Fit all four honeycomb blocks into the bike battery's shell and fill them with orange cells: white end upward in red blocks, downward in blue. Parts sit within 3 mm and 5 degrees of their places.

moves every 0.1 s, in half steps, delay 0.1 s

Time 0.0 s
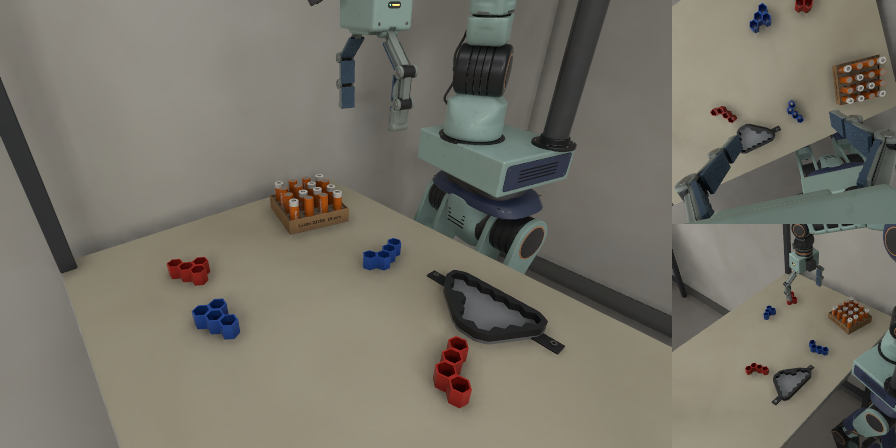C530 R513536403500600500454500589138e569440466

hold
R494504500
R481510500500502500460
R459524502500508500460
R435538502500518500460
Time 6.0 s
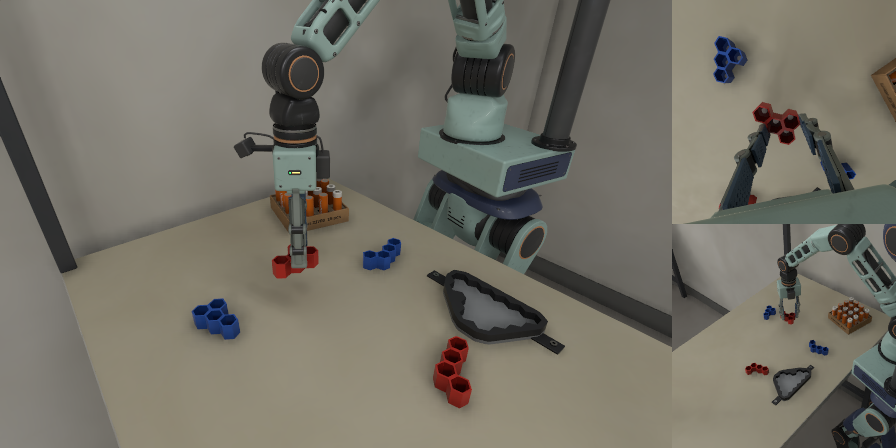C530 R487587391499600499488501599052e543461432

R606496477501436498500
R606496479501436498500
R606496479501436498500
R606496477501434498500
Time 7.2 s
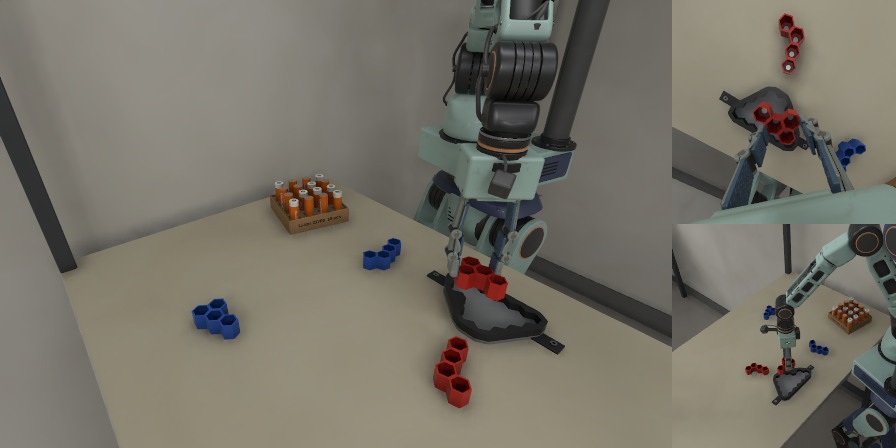C530 R558585377499600500400499498052e566451436

R551538489499488497500
R525536494499496497500
R507526498
hold
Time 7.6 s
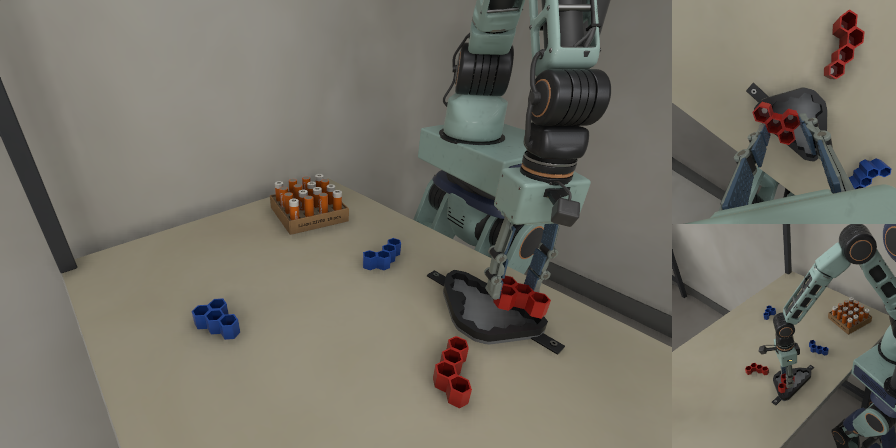C530 R571593374500600500401500484052e569454429

hold
R500500500
hold
hold
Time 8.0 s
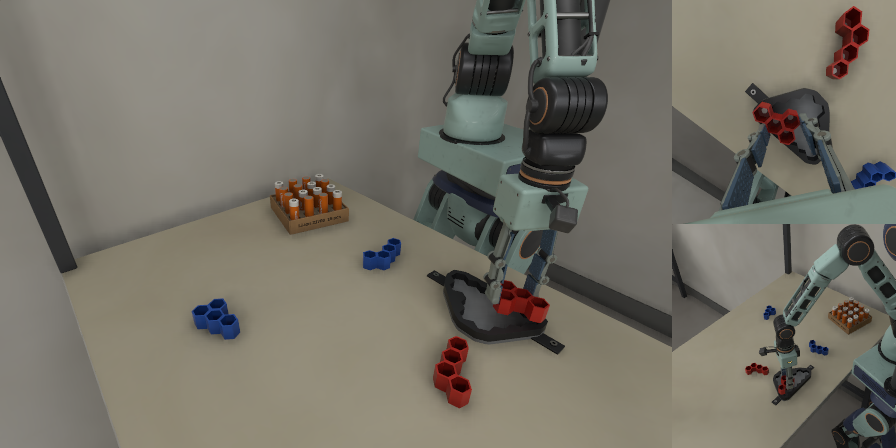C530 R571595374500600500401500484052e568455429

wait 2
R500502506
R500506511500498500500
R500508511
R502506507500498500500
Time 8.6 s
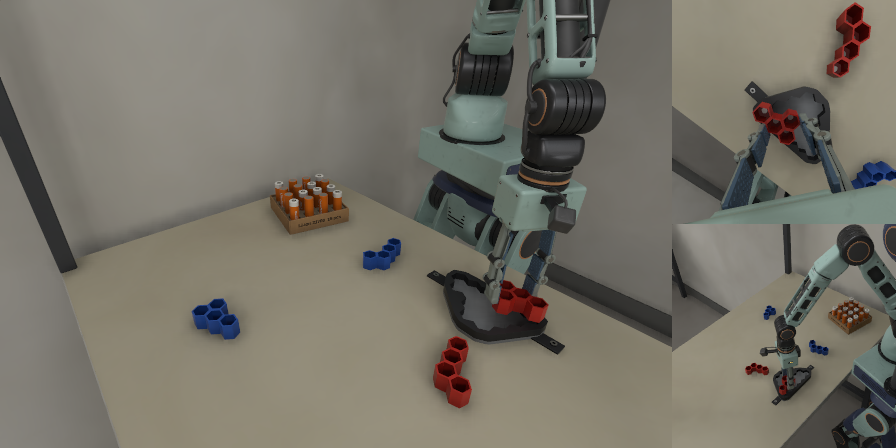C530 R571595375500600500401500484052e568455429

R501502504
hold
hold
hold
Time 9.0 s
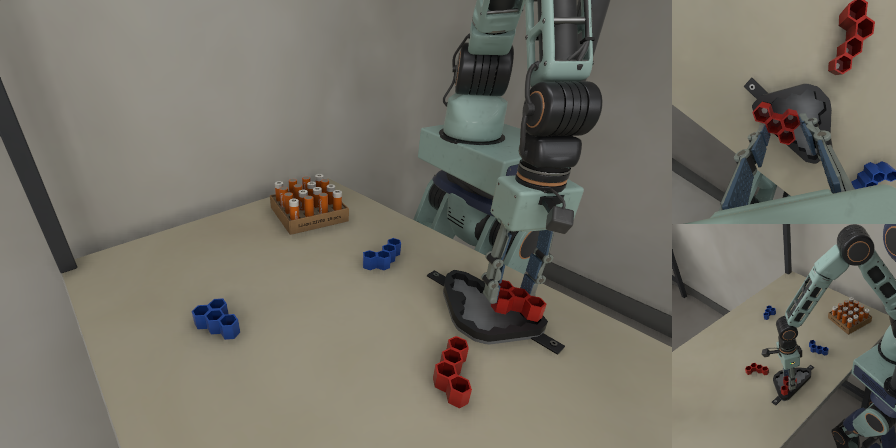C530 R571596377500600500402500483052e568455429

hold
R500502500
R500504500
R502508501
R502510501
R500510500
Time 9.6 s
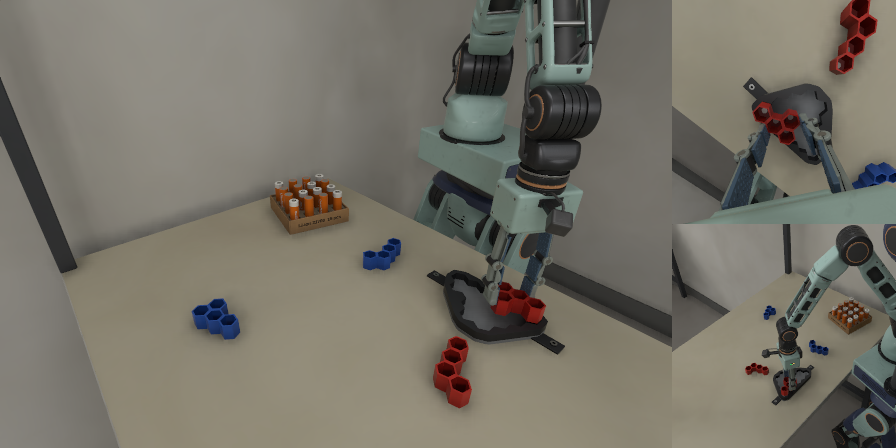C530 R571597377500600500402500483052e568455428

R500510500
R500510500
R500510500
R500510500
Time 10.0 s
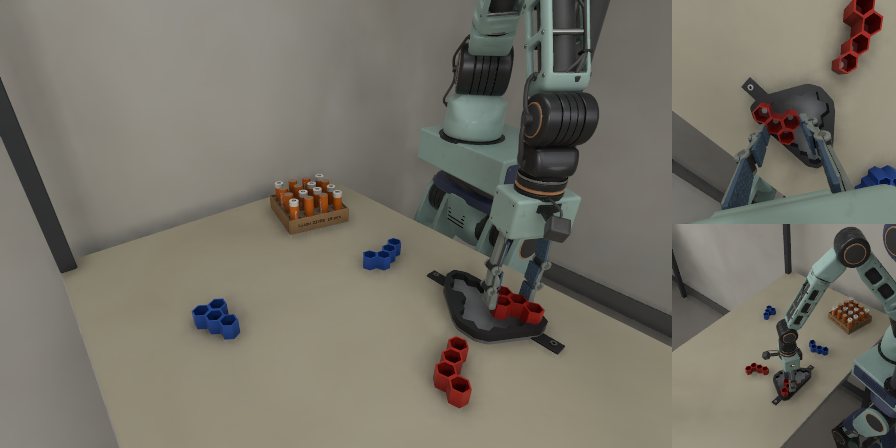C530 R571600376500600500402500483052e568457426

R500510500
R500508500
hold
hold
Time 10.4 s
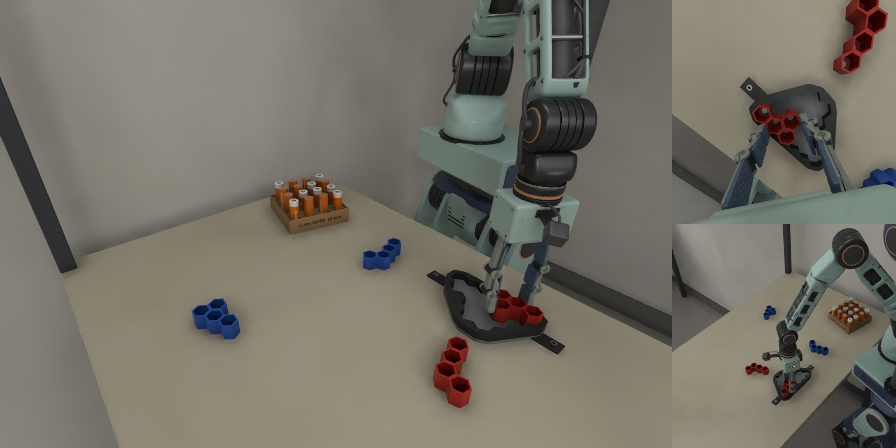C530 R571601377500600500402500483052e568458425

R500500500
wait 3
R500502500499500502510
R500504500
hold
hold
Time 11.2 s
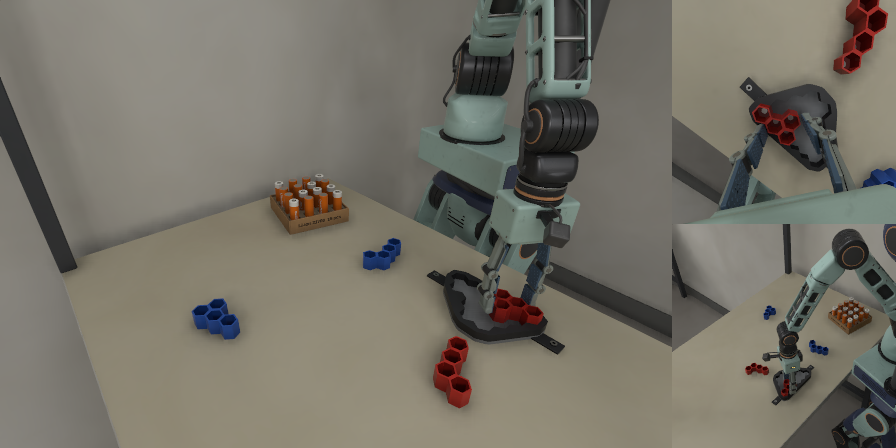C530 R571601377500600500402500483062e569458425

hold
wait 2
R500484500
R496468501
R480454501500504500500
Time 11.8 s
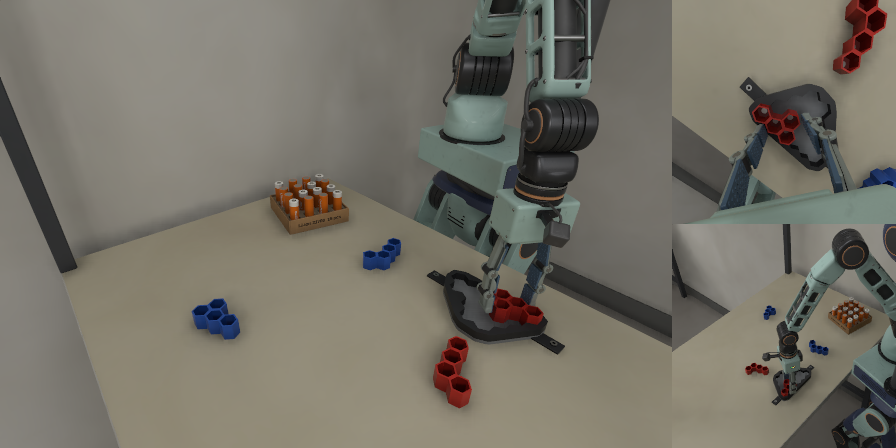C530 R571600376500600500402500483062e569457426

R458448500502508501513
R423456495502522501500
R391468495500536500500
R378482496500546500500
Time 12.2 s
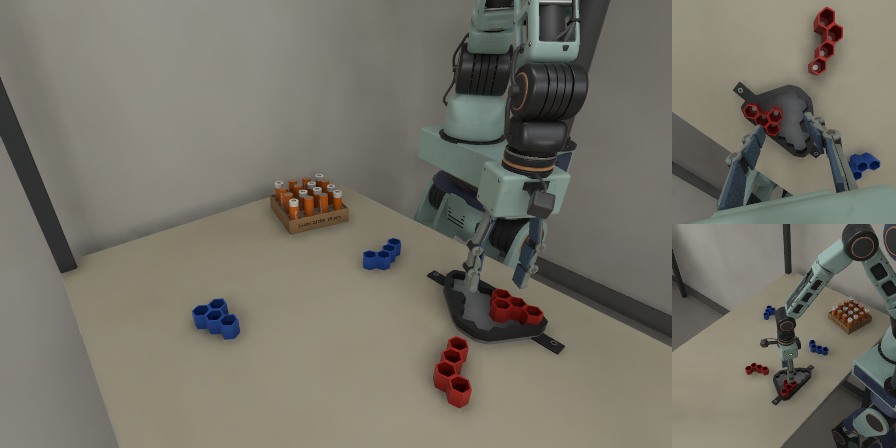C530 R561590376499600500400499491075e566453433

R376490496500554500500
R374494495500556500500
R370496495500556500500
R374496497499554502500
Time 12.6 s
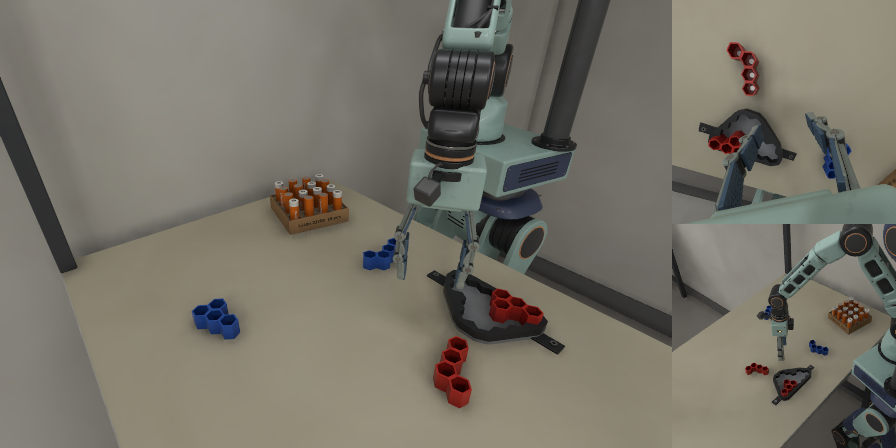C530 R534587375500600500405500530075e556455433

R372496496499554502500
R376496495499554502500
R374496495499554502500
R374494495499554502500
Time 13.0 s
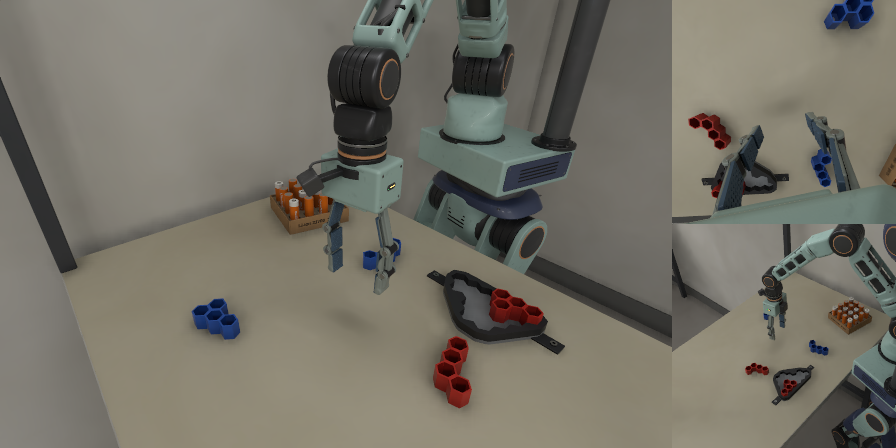C530 R505586374500600501425500567075e546462429

R375496497499554502500
R375498497499554502500
R374500495499554502500
R379506492499546502500
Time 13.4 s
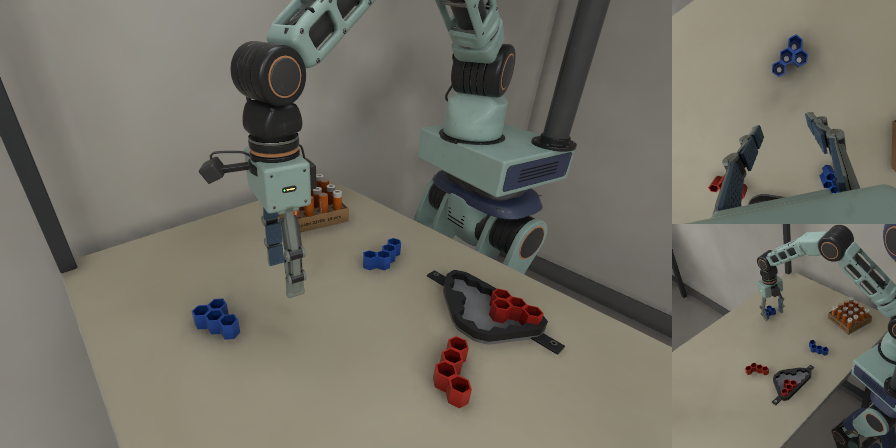C530 R477585373500600501460499592075e534473425

R387514495499540502500
R411530498499526502500
R441542498499512502500
R470538495
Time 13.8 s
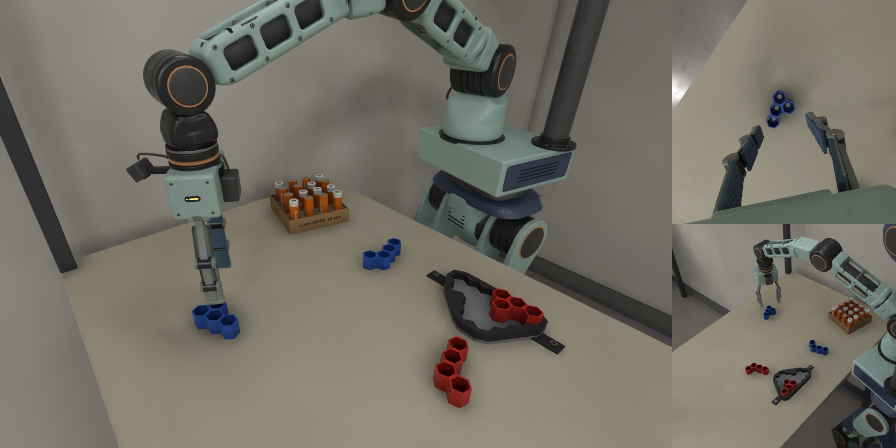C530 R454588372501600502489498599075e520493421

R491528497
R501512498
hold
hold
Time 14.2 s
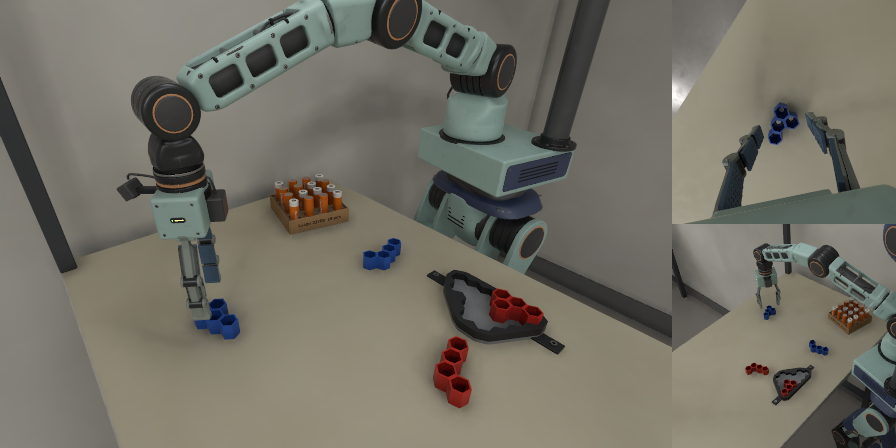C530 R450594371501600501490499600075e517500421

hold
hold
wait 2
R500510500
R502522501
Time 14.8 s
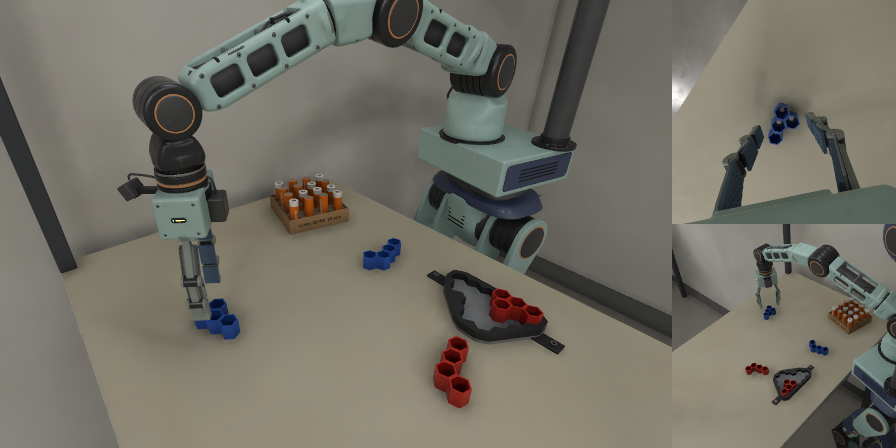C530 R450594371500600501490499600075e517499421

R502532501500498500500
R500534500
R499526502
R500516500
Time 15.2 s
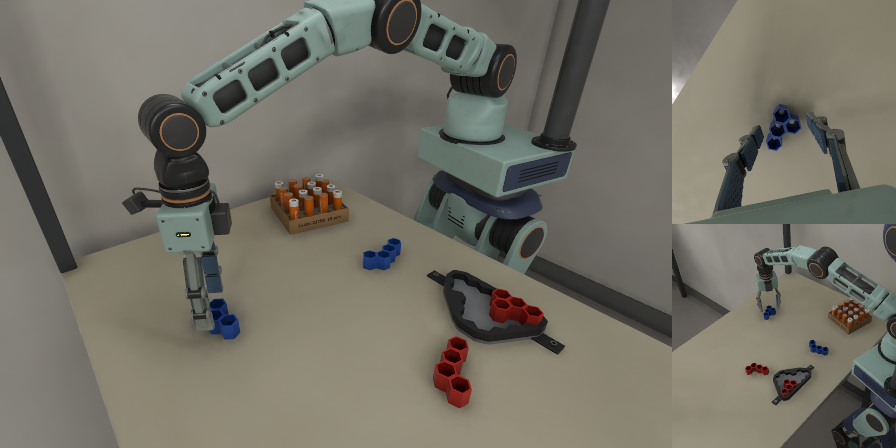C530 R450601371500600501489499599075e516502420

R500508500
R500504500
hold
R500500500500500500468
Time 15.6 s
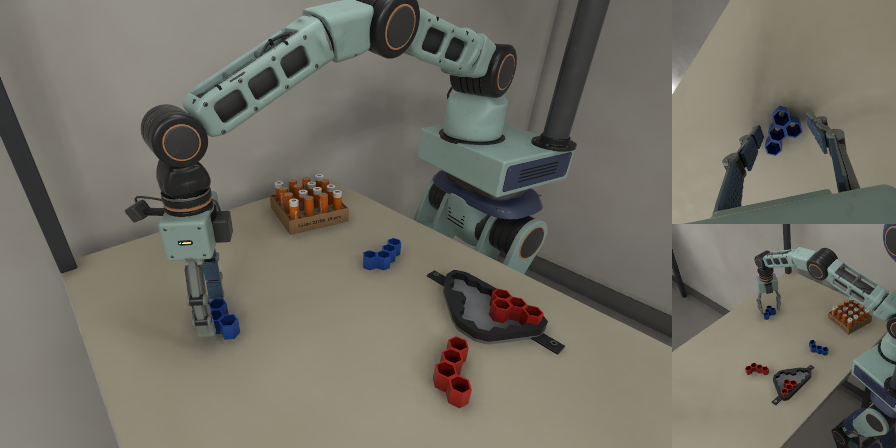C530 R450603371500600501489499599075e516503420

hold
hold
hold
hold
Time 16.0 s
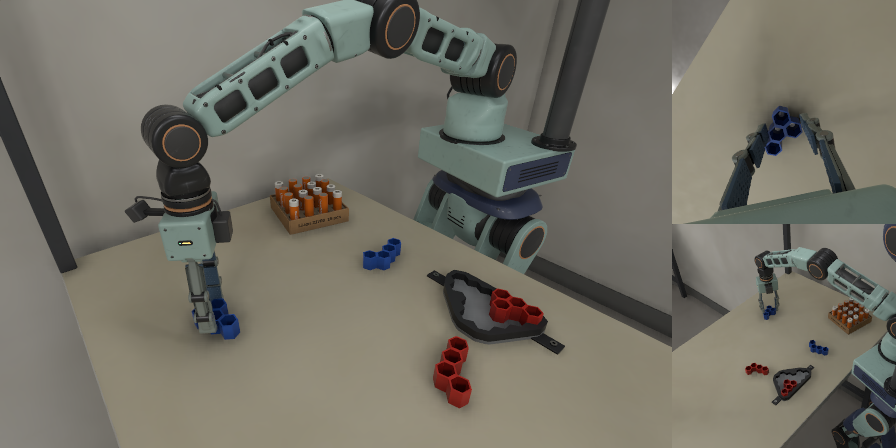C530 R450603371500600501489499599053e516503420

hold
hold
hold
R500486500
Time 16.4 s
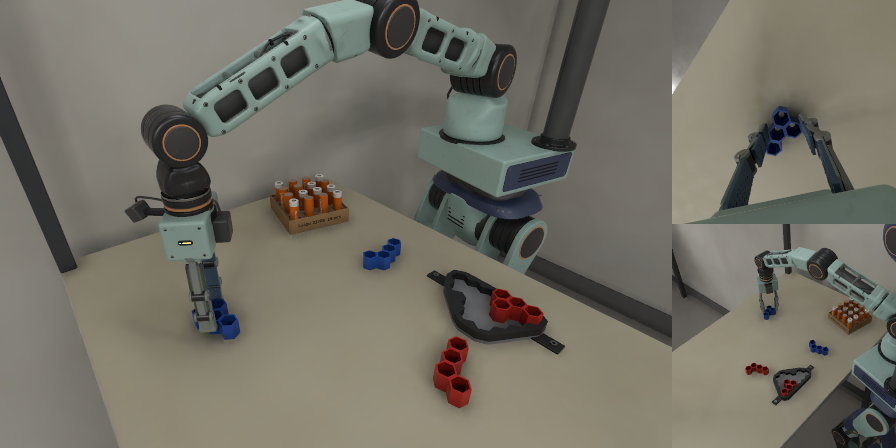C530 R450603371500600501489499599052e516503420

R502470501
R515452501
R532444499500498500500
R563450497500494500500
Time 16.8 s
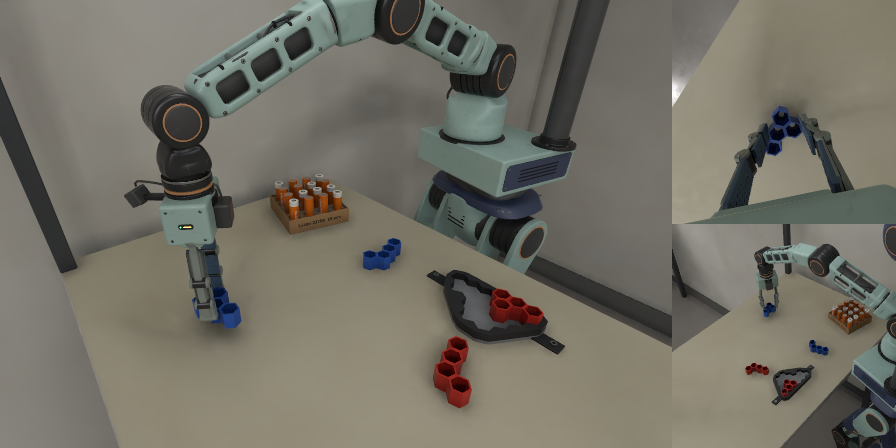C530 R452595371500600501489499599052e518498421

R588462498500488500500
R601476498501484498500
R603484499501484498500e561436501
R603490497501484498500
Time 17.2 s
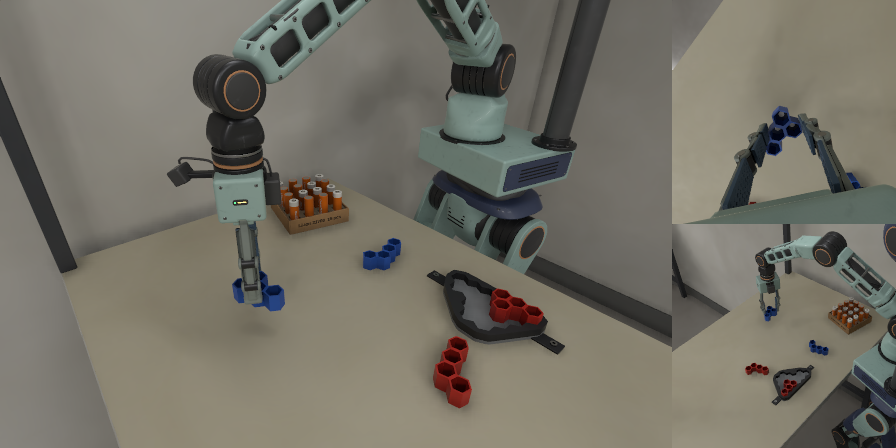C530 R472588371500600500480500598052e529480422

R603490497503484499500
R603492497503482499500
R605494498501482498500
R603494497501484498500
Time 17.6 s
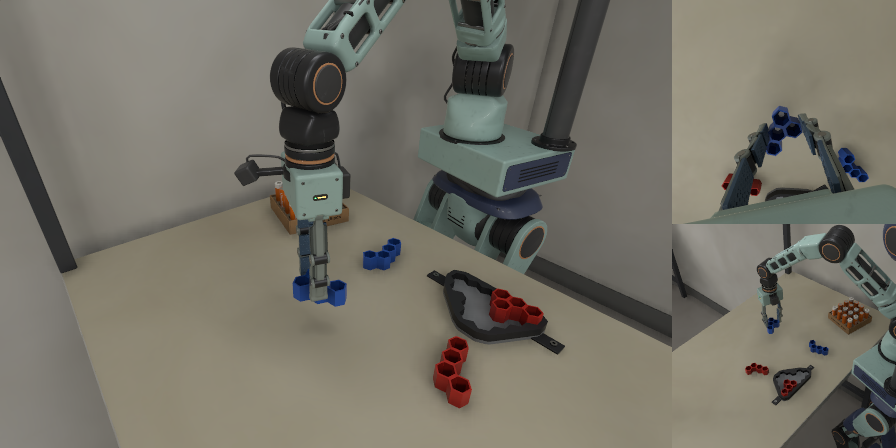C530 R494586371499600500467499594052e543468423

R605494498501484498500
R605492498501482498500
R605492498501482498500
R603492497500482500500
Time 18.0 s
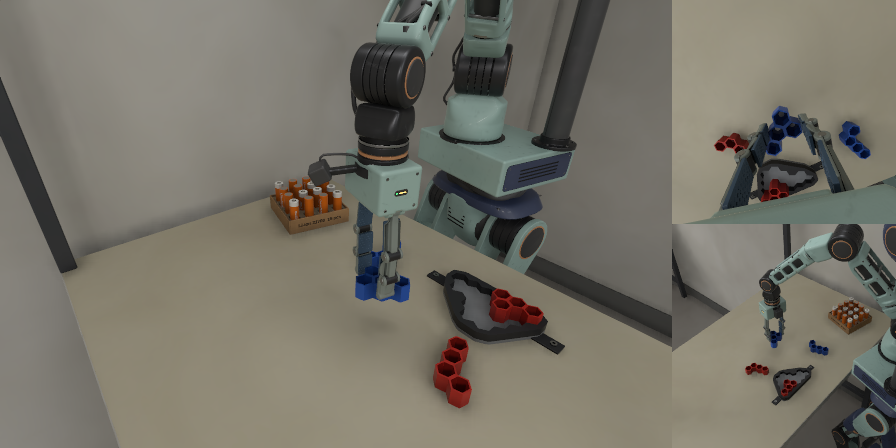C530 R518585370500600500455500589052e554460427

R603494497501482498500
R605496498501484498500
R603498497503484499500
R603504497500484500500
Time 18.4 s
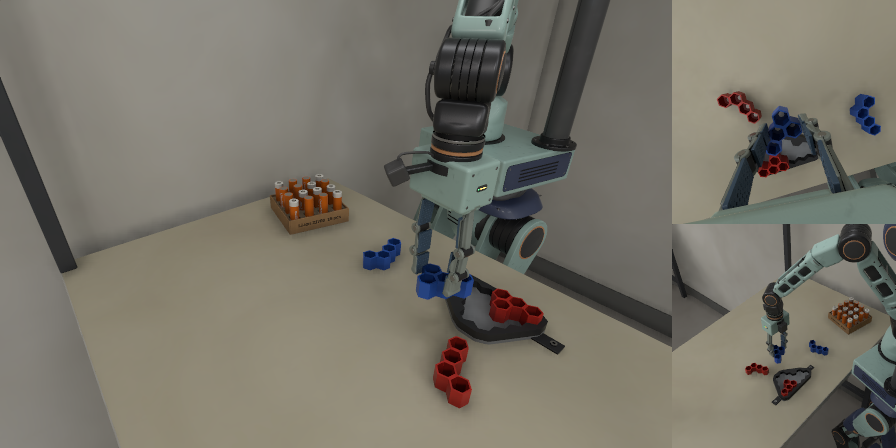C530 R541584370500600500443499583052e564455430

R599514498500486500500
R575528498501492498500
R552538498501496498500
R526534499
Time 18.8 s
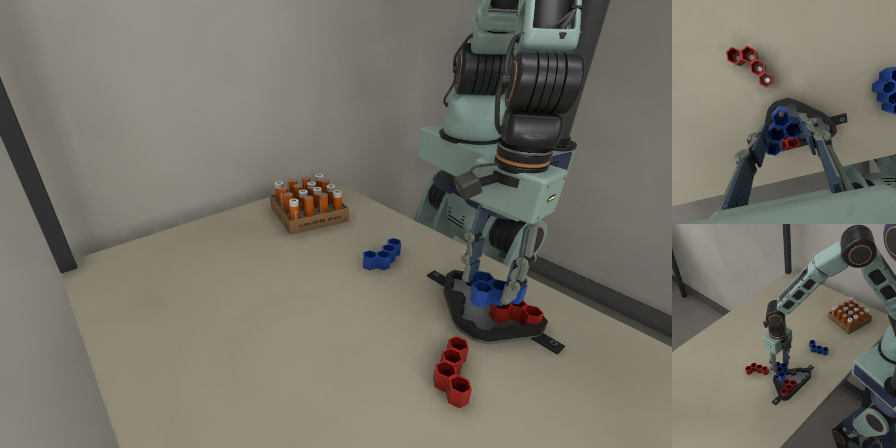C530 R560588370499600501437499577052e572454429

R506524500
R500514500
hold
hold
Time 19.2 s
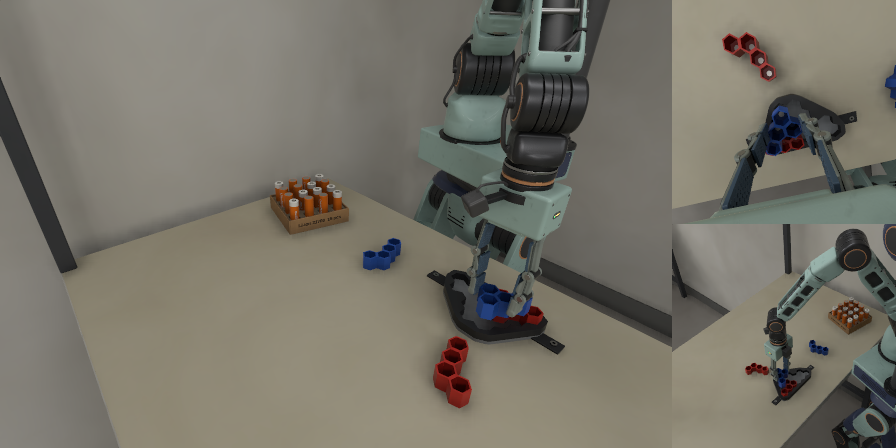C530 R562593370500600501436499577052e573456426

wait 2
R500502500
R499506496
R499508496
R499510497
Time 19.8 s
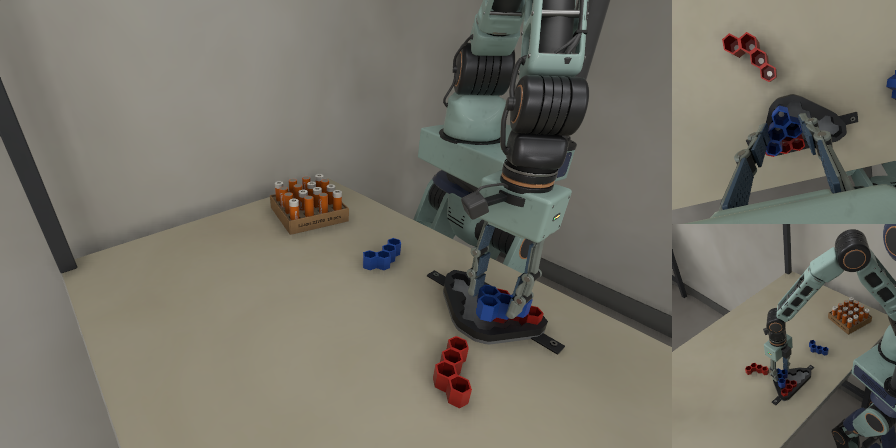C530 R562594369500600501436499577052e573457425

R500510500
R500510500
R501510503
R501512503
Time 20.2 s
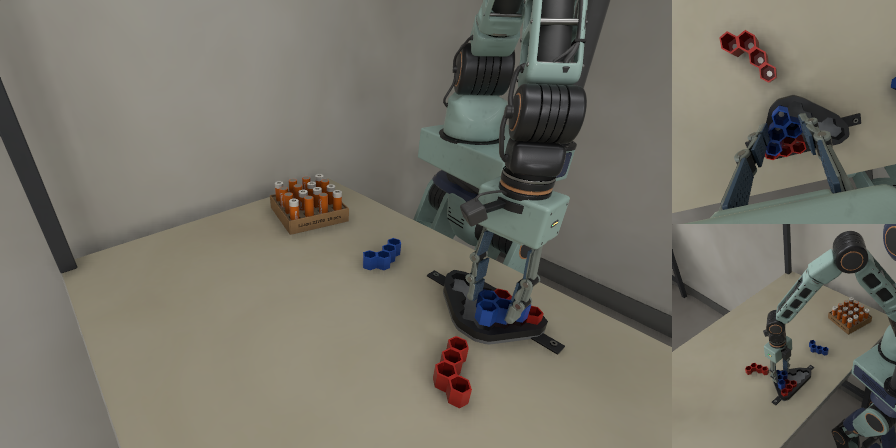C530 R562596369500600501436499577052e572458424

R501512503
R501510503
R500510500
R500510500
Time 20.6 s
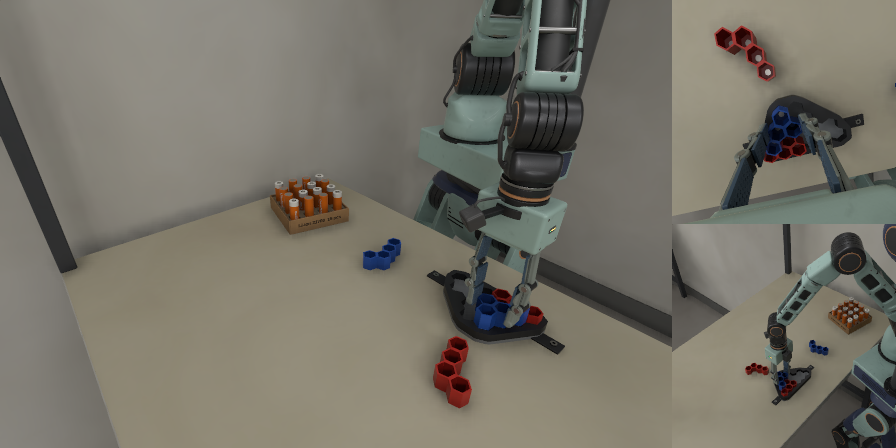C530 R562598370500600501436499577052e572459423

R500512500
R500512500
R500508500
hold
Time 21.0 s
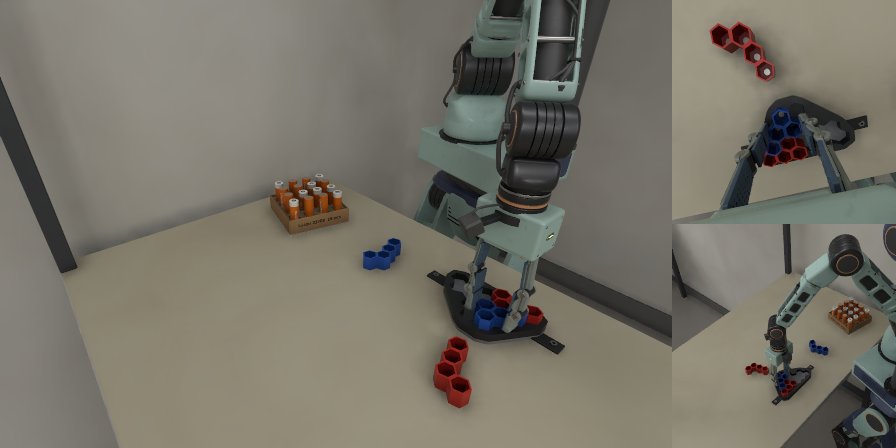C530 R562601370500600501436499577052e572460421

hold
R500500500498500499510
hold
hold
hold
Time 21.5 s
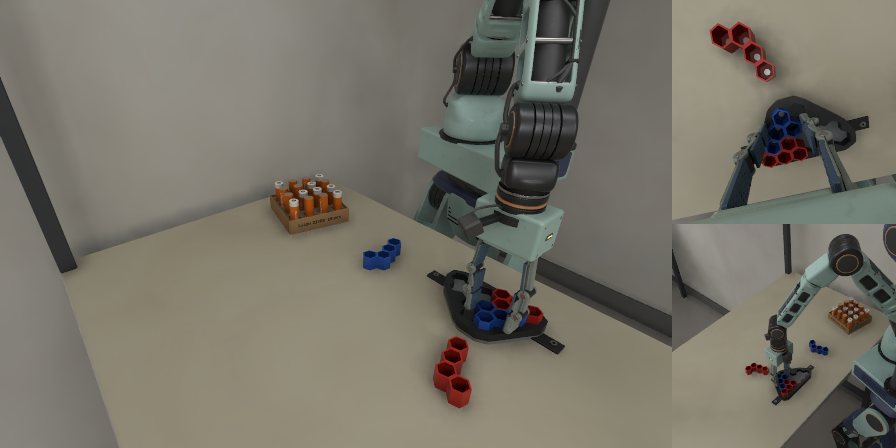C530 R562601370500600500436500577060e572460421

hold
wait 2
R500486500
R499468497500496500500
R493454489500480500500
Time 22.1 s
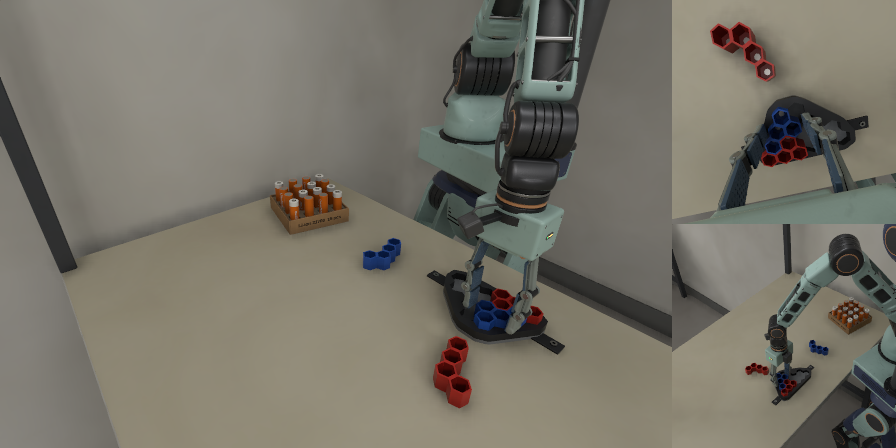C530 R562600370500600500436500577062e572460422

R487448478500462500486
R481458470500448500500
R478470462502438501500
R476482460502434501500
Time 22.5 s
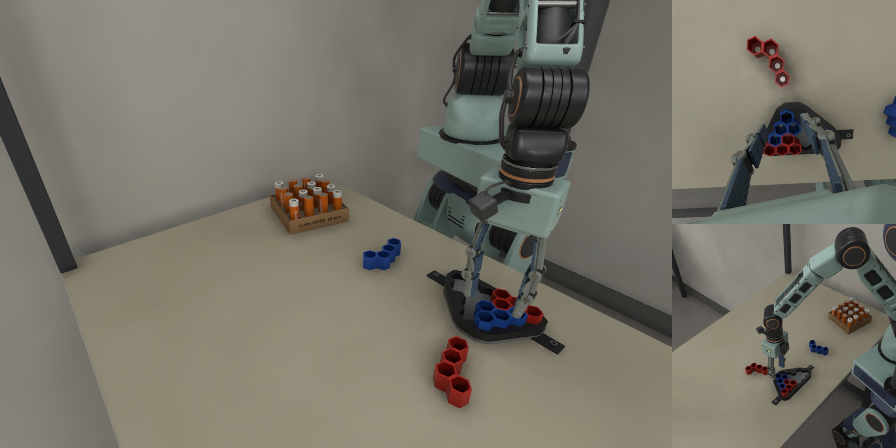C530 R559590365500600499418500558055e569457426

R477486458501434498500
R475488457500434500500
R473492456500434500500
R473494456500432500500
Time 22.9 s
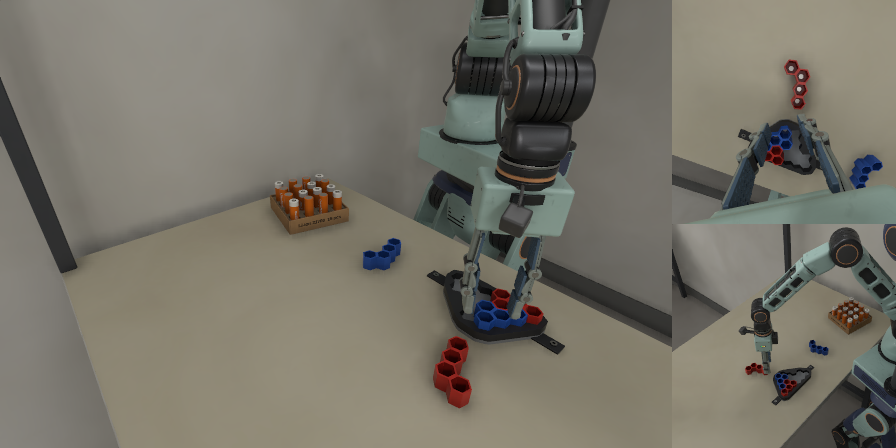C530 R554586356500600500401500511048e562460423

R473494456500434500500
R475496457500434500500
R475500457498434499500
R475506457498434499500
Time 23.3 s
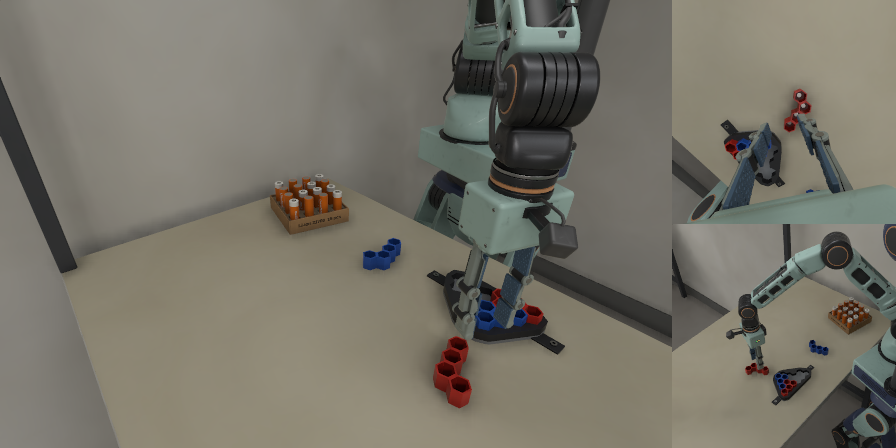C530 R548585346500600501408501460048e555466419

R473510456499434502500
R478526460499444502500
R482538468500456500500
R490536481498474499500
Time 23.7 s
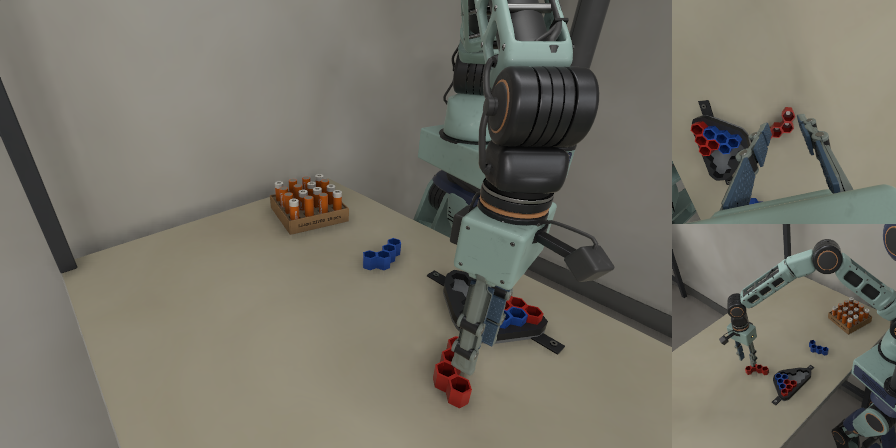C530 R543587337500600501437501423048e548475414

R496526494
hold
R500504500
hold
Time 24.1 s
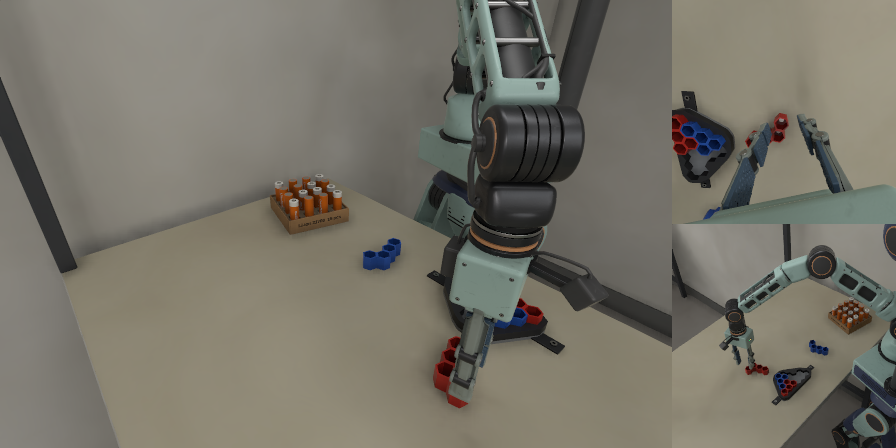C530 R542593334500600500446501416048e546480411

hold
hold
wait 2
R502510505500498500500
R504520512
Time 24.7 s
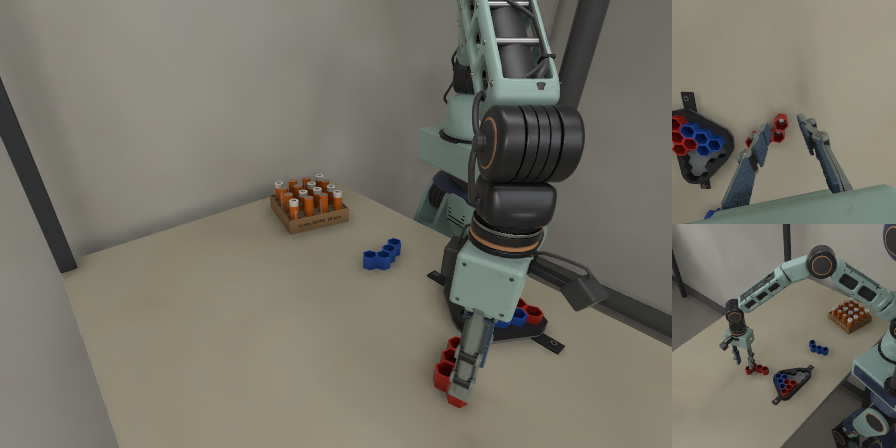C530 R542594334500600500446500416048e546480411

R503532510
R502538505
R501532503
R501518503
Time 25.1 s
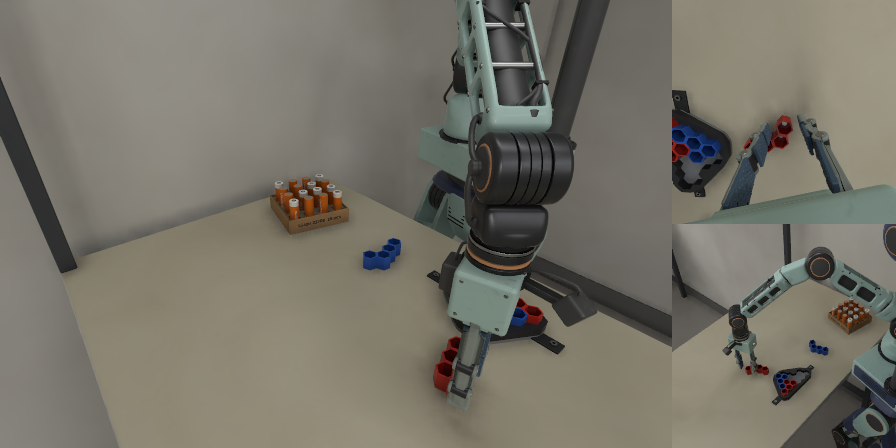C530 R542601336500600500447500415048e546482410

R500508500
hold
hold
R500500500500500500468
hold
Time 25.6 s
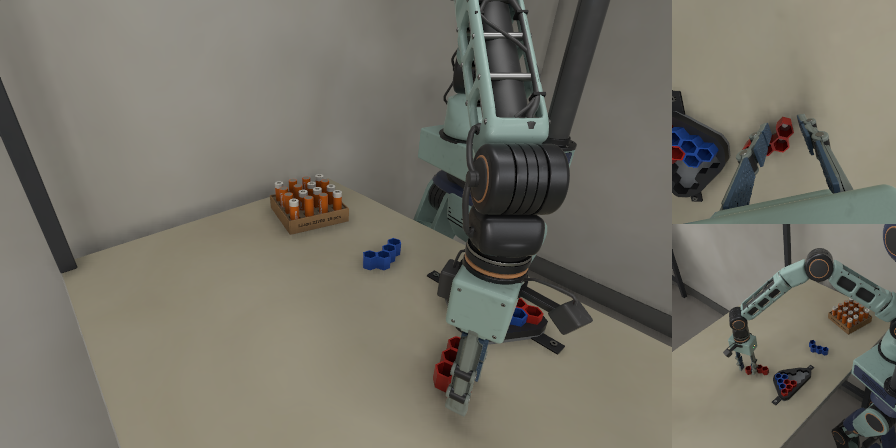C530 R542602336500600500447500415048e546483409

hold
hold
hold
hold
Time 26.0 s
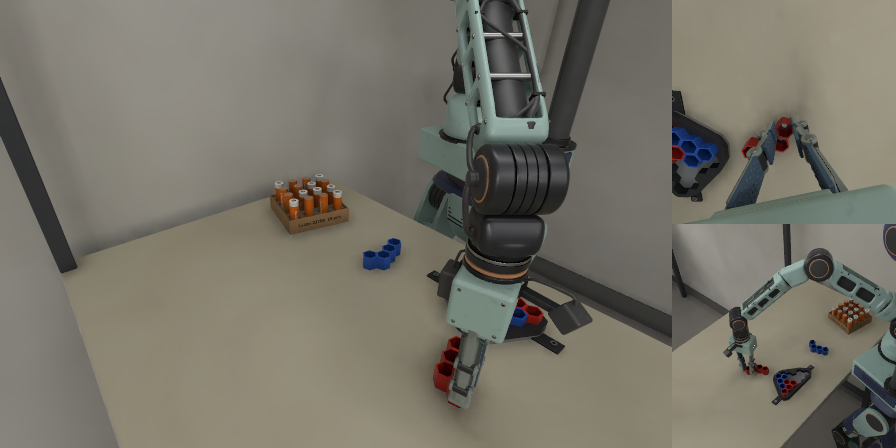C530 R542602336500600500447500415026e546483409

hold
hold
R500484500
R501466503500502500500
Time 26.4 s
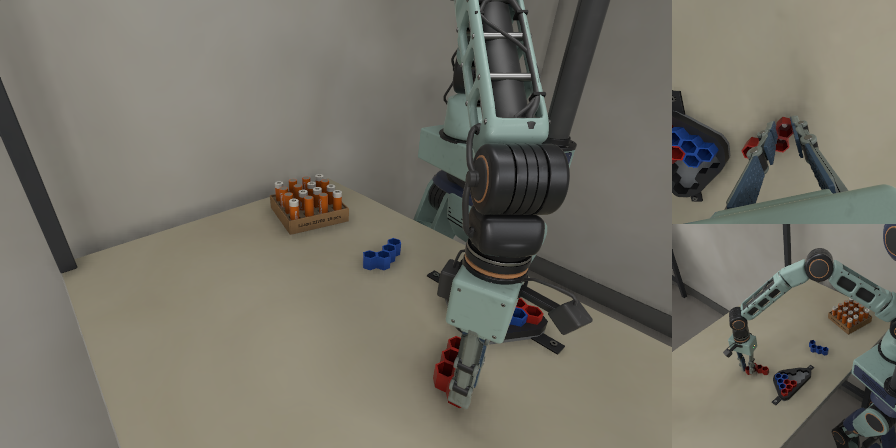C530 R542602336500600500447500415025e546483409

R503452514500516500500
R505448527500532500500
R507456534500550500500
R508470537503562499500
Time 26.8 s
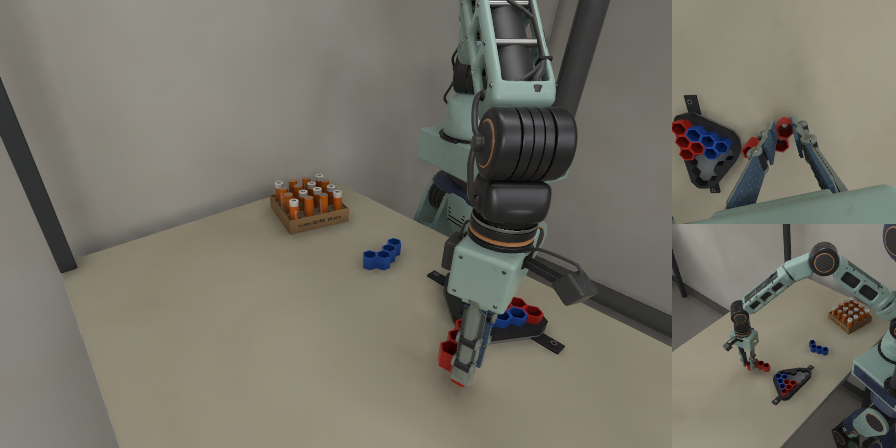C530 R543593339500600499437500423025e548475414

R509482539503568499500
R509486539502568501500
R508488541500568500500
R508490541500568500500
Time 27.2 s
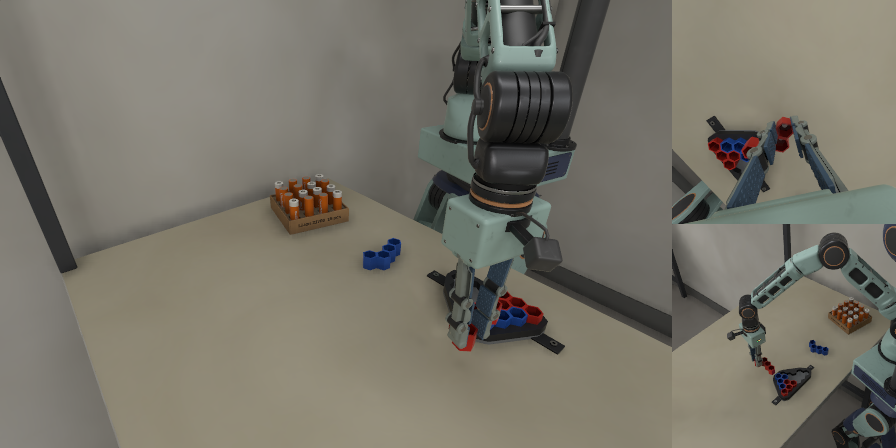C530 R545588348500600500407500462025e553467419

R508490541501568498500
R509492539503566499500
R508492541502568501500
R508492541500568500500
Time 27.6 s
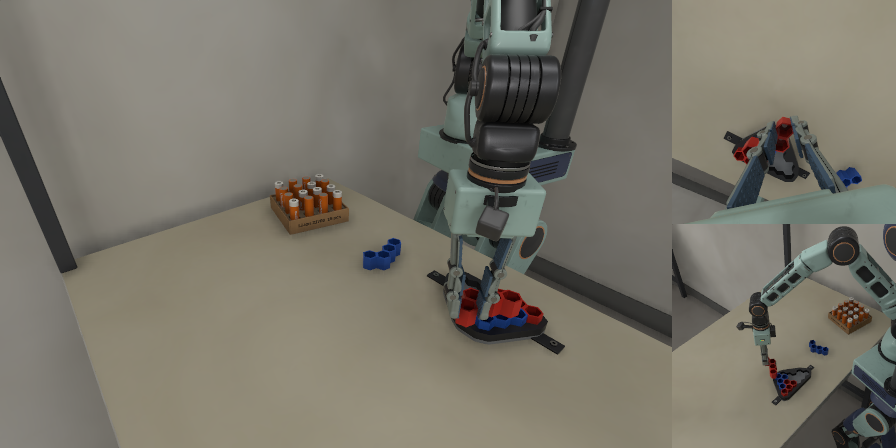C530 R547586357500600500401500514025e559460424

R508494541500568500500
R508496543503568499500
R508496541503566499500
R508494541500566500500
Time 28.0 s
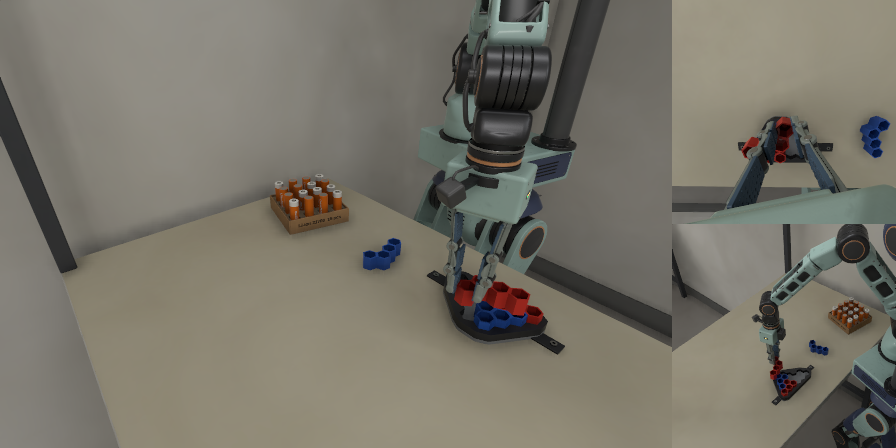C530 R549585366500600500421500562025e564455429

R508496541500568500500
R510498542500568500500
R508500541502566501500
R508502543502568501500
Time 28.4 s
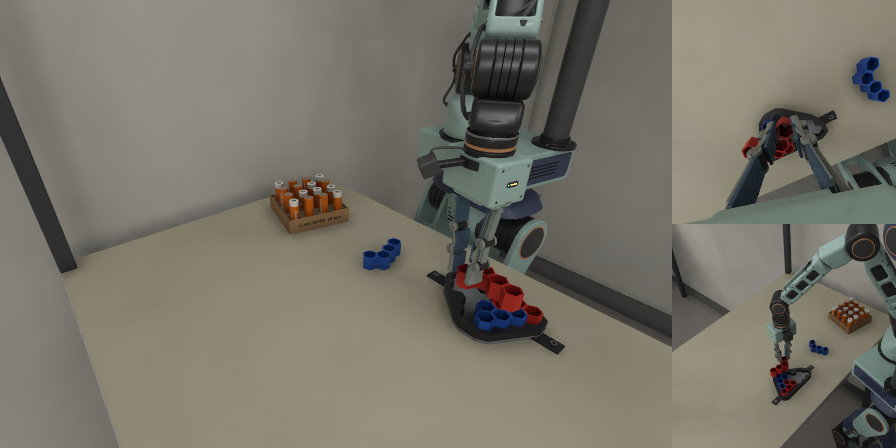C530 R550584375500600500462501592025e569451434

R508504543500568500500
R510508542500566500500
R510520542500558500500
R509532539500544500500
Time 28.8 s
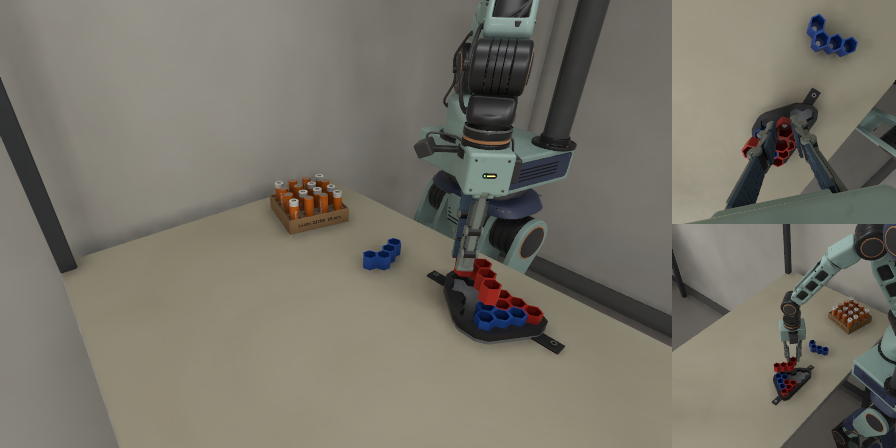C530 R552585385500600500514500599025e574449439

R506534525501526498500
R501526509e504510482
R499514502e505506487
R500504500
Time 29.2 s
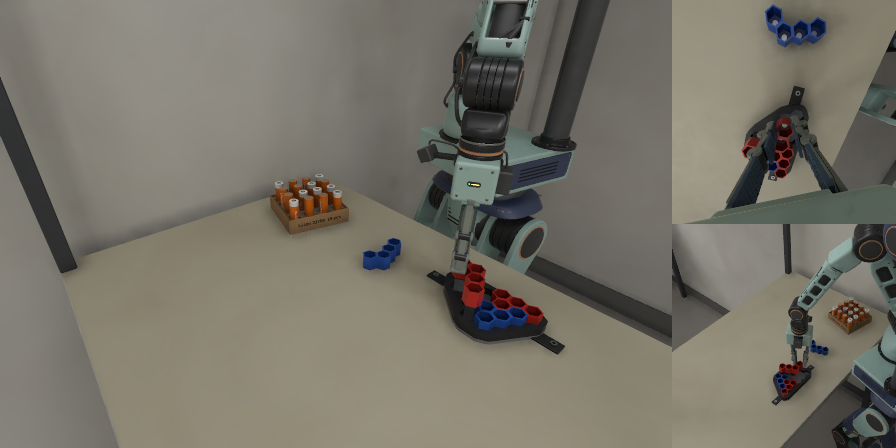C530 R553592391500600500534500594025e575450436

hold
hold
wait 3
R500502500
R499506497499502502500
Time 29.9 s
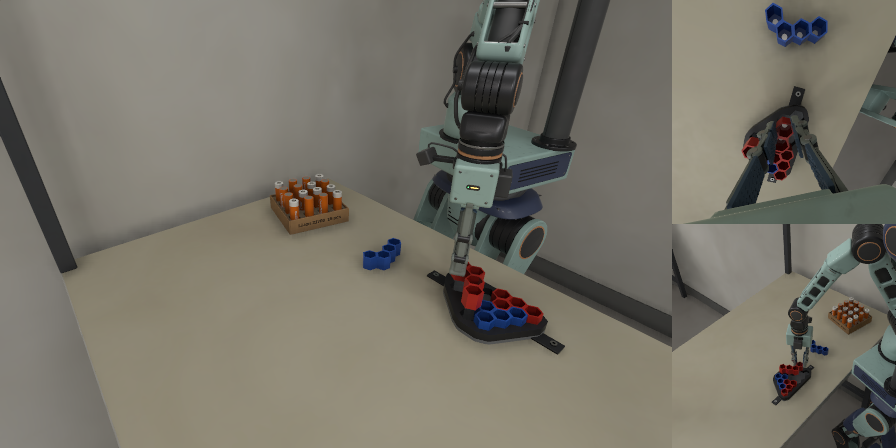C530 R553592391500600500534500594025e575450436

R499508497
R500510500
R500510500
R500510500
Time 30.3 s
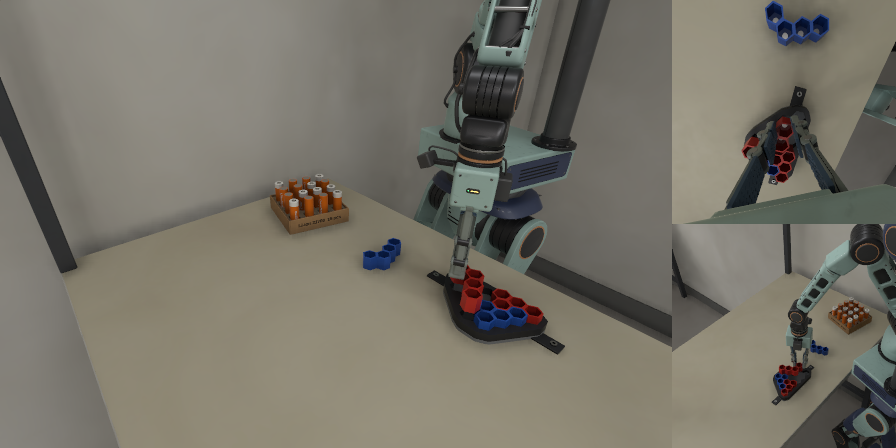C530 R553594390500600500535500594025e575451434

R503510499
R503510499
R502510501
R502510501
